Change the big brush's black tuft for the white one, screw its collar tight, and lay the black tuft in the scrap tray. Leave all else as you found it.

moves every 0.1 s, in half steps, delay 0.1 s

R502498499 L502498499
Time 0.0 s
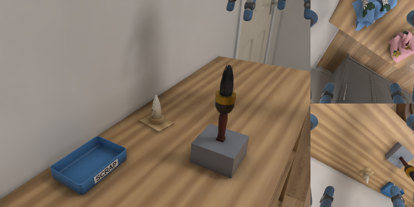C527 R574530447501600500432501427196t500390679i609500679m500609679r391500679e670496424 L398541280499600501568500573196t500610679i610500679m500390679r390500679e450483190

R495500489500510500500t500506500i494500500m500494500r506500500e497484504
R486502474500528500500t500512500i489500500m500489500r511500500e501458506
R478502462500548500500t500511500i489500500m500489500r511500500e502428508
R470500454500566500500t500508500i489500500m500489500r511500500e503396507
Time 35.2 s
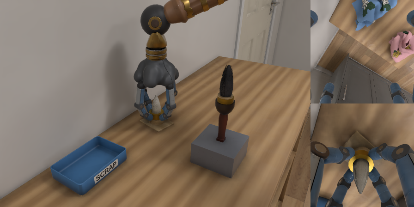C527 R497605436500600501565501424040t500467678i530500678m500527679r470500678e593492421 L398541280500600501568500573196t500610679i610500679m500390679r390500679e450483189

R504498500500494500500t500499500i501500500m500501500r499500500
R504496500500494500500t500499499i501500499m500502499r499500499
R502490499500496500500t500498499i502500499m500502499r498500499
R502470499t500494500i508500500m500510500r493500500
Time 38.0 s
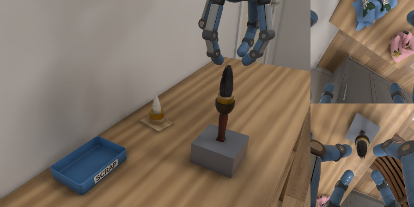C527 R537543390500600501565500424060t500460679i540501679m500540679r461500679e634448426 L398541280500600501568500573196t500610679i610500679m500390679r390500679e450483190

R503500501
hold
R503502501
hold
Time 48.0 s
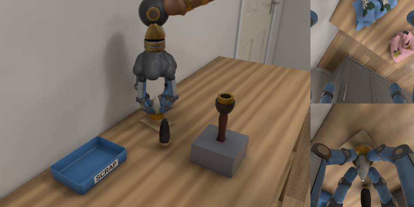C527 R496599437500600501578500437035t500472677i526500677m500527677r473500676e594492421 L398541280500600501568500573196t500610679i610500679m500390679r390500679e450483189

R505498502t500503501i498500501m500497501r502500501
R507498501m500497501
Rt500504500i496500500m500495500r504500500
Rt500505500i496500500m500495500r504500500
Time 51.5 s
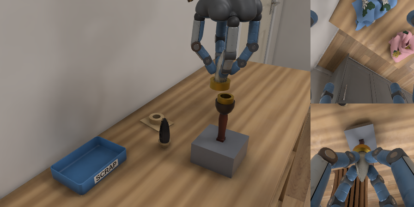C527 R536552393499600502600501497022t500480679i520500678m500521679r478500678e631455428 L398541280500600501568500573196t500610679i610500679m500390679r390500679e450483189

R513502485
R506500495499498498500
hold
hold
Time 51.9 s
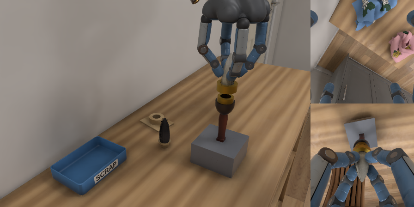C527 R538553391500600501600500500022t500480679i520500678m500521679r478500678e632455428 L398541280500600501568500573196t500610679i610500679m500390679r390500679e450483190

hold
R502502499
R502508499
R503510501
R503508501
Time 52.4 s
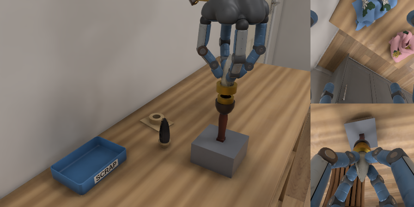C527 R537554391500600501600500500022t500480679i520500678m500521679r478500678e631456428 L398541280500600501568500573196t500610679i610500679m500390679r390500679e450483190

R504508500
R504508500
R504508500
R504508500
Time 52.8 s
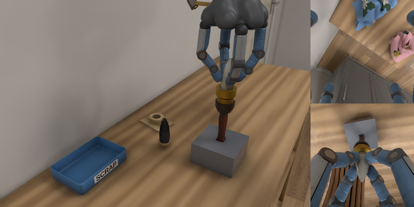C527 R537556391500600501600500500022t500480679i520500678m500521679r478500678e631458428 L398541280500600501568500573196t500610679i610500679m500390679r390500679e450483190

R504508498
R504508498
R502508499
R503508501
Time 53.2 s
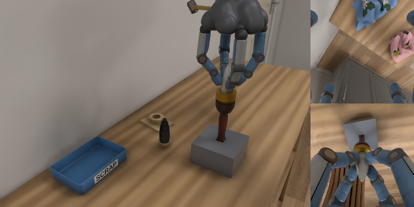C527 R538558391500600501600500500022t500480679i520500678m500521679r478500678e631459429 L398541280500600501568500573196t500610679i610500679m500390679r390500679e450483190

R503510501
R502510499
hold
hold
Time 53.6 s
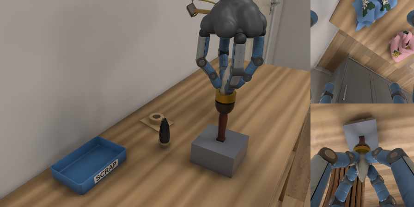C527 R537560391500600501600500500022t500480679i520500678m500521679r478500678e631460429 L398541280500600501568500573196t500610679i610500679m500390679r390500679e450483190

hold
R503498501
hold
hold
hold
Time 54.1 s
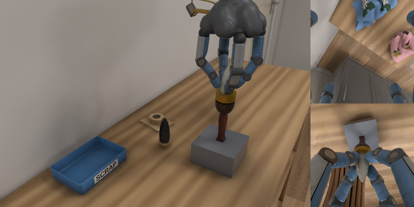C527 R537560391500600501600500500022t500480679i520500678m500521679r478500678e630460429 L398541280500600501568500573196t500610679i610500679m500390679r390500679e450483190

hold
R504502500500496500500t500507497i491499496m499488495r510500495
R504506500500490500500t500502499i497500499m500497499r503500499
R504506500500488500500t500499500i501500500m500501500r499500500
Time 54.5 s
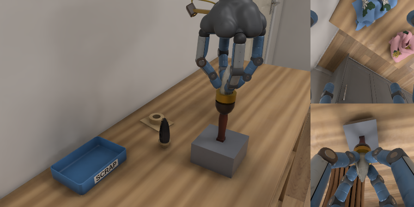C527 R537560391500600501600500501022t500480679i520500678m500521679r478500678e631460429 L398541280500600501568500573196t500610679i610500679m500390679r390500679e450483190

R504506500500488500500t500499500i501500500m500501500r499500500
R504506500500488500500t500498500i502500500m500502500r498500500
R504504498501488502500t500498499i502500499m500502499r498500499
R504506498501488502500t500493499i507500499m500507499r494500499
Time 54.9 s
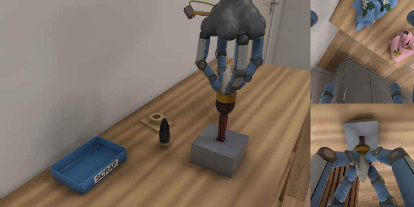C527 R537561391500600501599500510027t500477679i522500679m500524680r476500679e631461429 L398541280500600501568500573196t500610679i610500679m500390679r390500679e450483190

R504508498500490500500t500488500i512500500m500511499r489500500
R503514501500490500500t500485500i516500501m500515500r484500501
R503520501500488500500t500488500i513500501m500513500
R503522501498488501500t500493500e494510501
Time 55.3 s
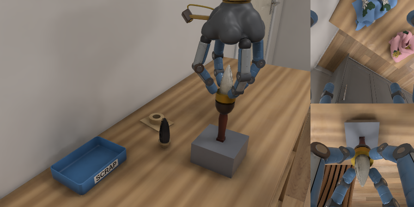C527 R537563391500600501598500519049t500465679i533500678m500534678r466500678e630463429 L398541280500600501568500573196t500610679i610500679m500390679r390500679e450483190

R503518501500490500500e489510501
R503510501500494500500e494510501
hold
hold
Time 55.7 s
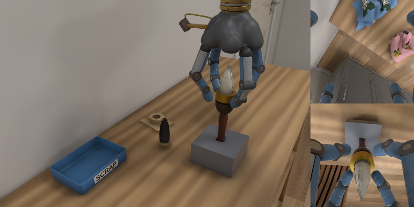C527 R537567391500600500597500526064t500458679i541500679m500542679r459500679e630465429 L398541280500600501568500573196t500610679i610500679m500390679r390500679e450483190

hold
R504500498501502502500t500502500i498500500m500498500r503500500
R504500498500504500500t500505500i496500500m500496500r505500500
R504498500500506500500i496500500r505500500
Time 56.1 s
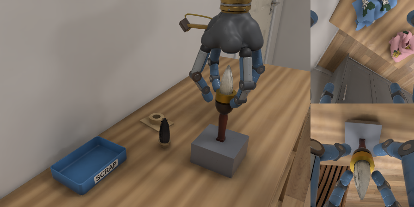C527 R537567391499600501597501525064t500459679i541500679m500542679r459500679e630465429 L398541280500600501568500573196t500610679i610500679m500390679r390500679e450483190

R504498500500506500500t500505500i496500500m500496500r505500500
R504500500500504500500t500505500i496500500m500496500r505500500
R504500498500506500500t500504500i496500500m500496500r505500500
R502498499500516500500t500505500i495500500m500496500r506500500
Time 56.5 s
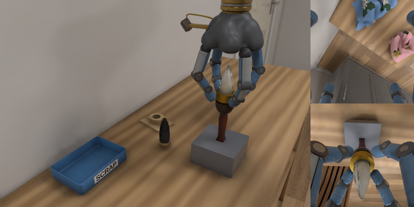C527 R538567391500600500598500522052t500465679i536500679m500537679r465500679e630465429 L398541280500600501568500573196t500610679i610500679m500390679r390500679e450483190

R502498499500532500500t500505500i495500500m500496500r506500500
R503500501501558502500t500505500i495500500m500496500r506500500e498502501
R504500500501582502500t500499500i500499500m500496500r500499499
R504500500500594500500t500506497i491499496m500492497r510499495e494506501
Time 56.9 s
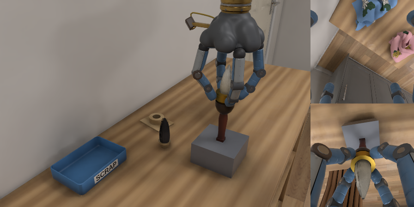C527 R537567390499600501600501496044t500470679i532500679m500533679r470501680e630465429 L398541280500600501568500573196t500610679i610500679m500390679r390500679e450483190

R504502500500596500500t500514493i480500490m500482491r521499489
R503502501500596500500t500522489i470501484m500474486r530500484e498508501
R502500499500596500500m500474486r530500484
R504498498500596500500e498506501
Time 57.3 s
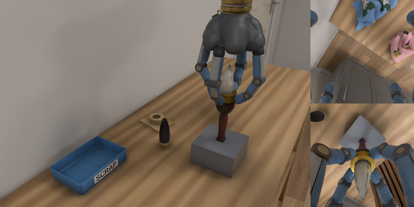C527 R537567391500600501572501431040t500471678i531500678m499531678r471500679e630466430 L398541280500600501568500573196t500610679i610500679m500390679r390500679e450483190

R504500498500596500500m501474486r529499484
R504500498500596500500i471499485e496506502
R504500498500596500500
R504500500500596500500e501506502
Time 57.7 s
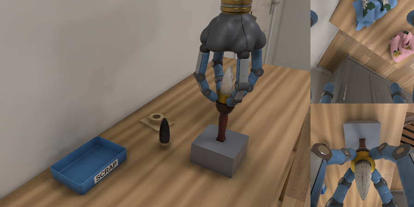C527 R537567391501600501508501400040t500471678i531500678m499531678r471500679e630467430 L398541280500600501568500573196t500610679i610500679m500390679r390500679e450483190

R504498500498596501500
R503500501500596500500e501508502
R503500501500596500500
R504500500500594500500e498506501
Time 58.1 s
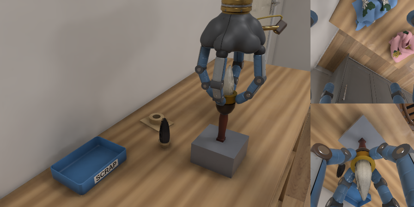C527 R538567391501600500439500421040t500471678i531500678m500531678r471500679e631469430 L398541280500600501568500573196t500610679i610500679m500390679r390500679e450483190

R504500500500594500500
R502500499500596500500e496508502
R502500499498596501500
R504500498498596501500e496510500
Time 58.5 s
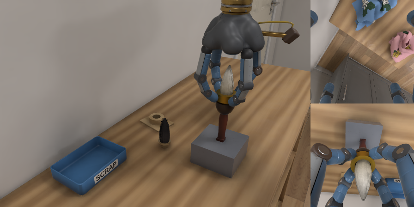C527 R538567391501600500402501481040t500471678i531500678m500531678r471500679e631470430 L398541280500600501568500573196t500610679i610500679m500390679r390500679e450483190

R504500500500596500500
R503500501500596500500e496508500
R502500499500596500500
R502500499500596500500e498512501
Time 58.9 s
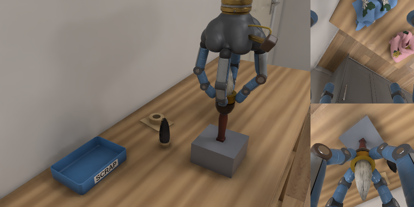C527 R538568391500600499414501551040t500471678i531500678m500531678r471500679e631471430 L398541280500600501568500573196t500610679i610500679m500390679r390500679e450483190

R504500500501596502500
R504500500501596502500e500512500
R503500501500596500500
R503500501500596500500e498512501
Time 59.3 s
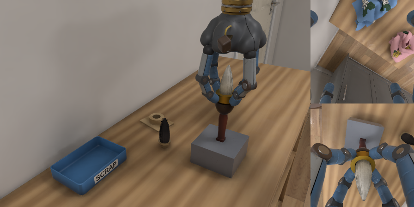C527 R538568391499600500470500596040t500471678i531500678m500531678r471500679e632474430 L398541280500600501568500573196t500610679i610500679m500390679r390500679e450483190

R503500501500594500500
R503502501500594500500e498508501
R503502501500596500500
R503502501500584500500
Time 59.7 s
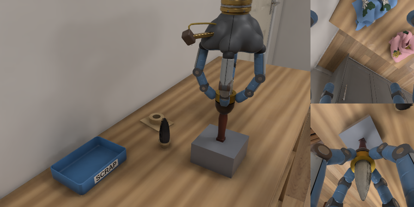C527 R538568390499600500541501591040t500471678i531500678m500531678r471500679e632476430 L398541280500600501568500573196t500610679i610500679m500390679r390500679e450483190

R503500501500548500500
hold
hold
Rt500518490i474500486m501476487r526499486
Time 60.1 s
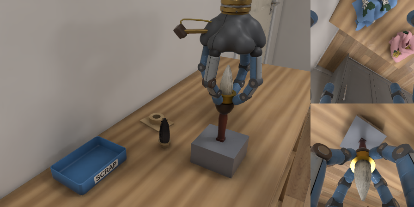C527 R538568390499600500573501568040t500471678i531500678m500531678r471500679e633478430 L398541280500600501568500573196t500610679i610500679m500390679r390500679e450483190

R504500500500494500500t500508496i488500495m501489495r512500495
R504500500501482502500t500499500i500500501m500500501r500500501e494496501
R503500501501468502500t500499500i501500500m500501500r499500500
R503502501500442500500t500499500i501500500m500501500r499500500
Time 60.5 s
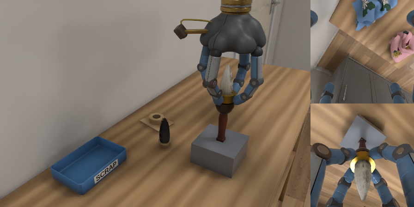C527 R538568390499600500569501573042t500470679i531500679m499531678r470500679e633477430 L398541280500600501568500573196t500610679i610500679m500390679r390500679e450483190

R504502498500416500500t500499500i502500499m501502499r499500499e488490499
R504498498500406500500t500497499i504500499m501504499r497501499
R503498501500404500500t500494500i506499500m501505500r493501499
R504500500500404500500i504499500r494500500e493496499
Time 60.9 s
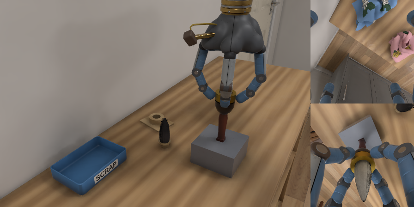C527 R538568391499600500520500598047t500467679i534500678m500534678r468500679e632475430 L398541280500600501568500573196t500610679i610500679m500390679r390500679e450482190

R504498498500404500500i501500500m500502501r496500500
R502498499500404500500e491490500
R502498499500406500500
R503500501500406500500e496492500
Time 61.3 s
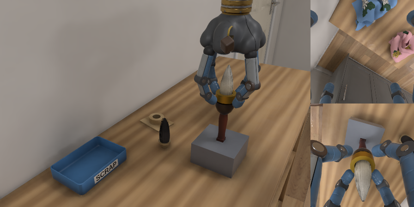C527 R538568391500600499449500586056t500462679i538500679m500538679r462500679e632473430 L398540280500600501568500573196t500610679i610500679m500390679r390500679e450483190

R504500500500404500500
R504498500500404500500e493492499
R503498501500404500500
R502500499500404500500e491492500
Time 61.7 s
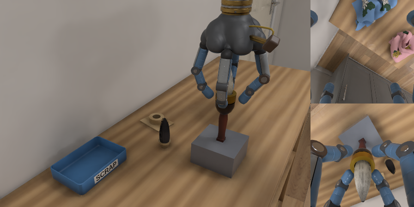C527 R538568391500600499405500530056t500462679i537500678m500538679r462500679e631471430 L398540280500600501568500573196t500610679i610500679m500390679r390500679e450483190

R504498498500406500500
R502496499500406500500
R502500499500404500500e496496500
R503500501500404500500
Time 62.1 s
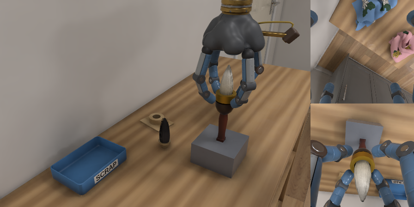C527 R538568391501600500409501459056t500462679i537500678m500538679r462500679e631470430 L398541280500600501568500573196t500610679i610500679m500390679r390500679e450483190

R504498500500406500500e496494500
R504496500500406500500
R504498500500404500500e493492499
R502500499500404500500
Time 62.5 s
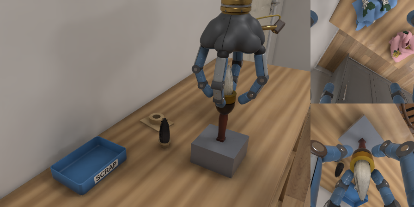C527 R538567391501600500459500409056t500462679i537500678m500538679r462500679e631468430 L398540280500600501568500573196t500610679i610500679m500390679r390500679e450483190

R502498499501404502500e493498499
R502498499501404502500
R504498500500406500500e496496500
R504500500500406500500
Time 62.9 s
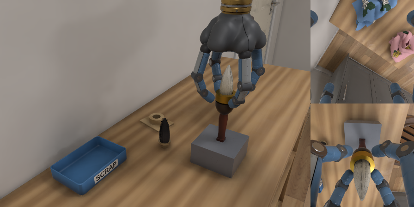C527 R537567391500600501530501405056t500462679i537500678m500538679r462500679e630467430 L398541280500600501568500573196t500610679i610500679m500390679r390500679e450483190

R503498501500404500500e496496500
R502498499500404500500
R502498499500406500500e496496500
R504500498500406500500
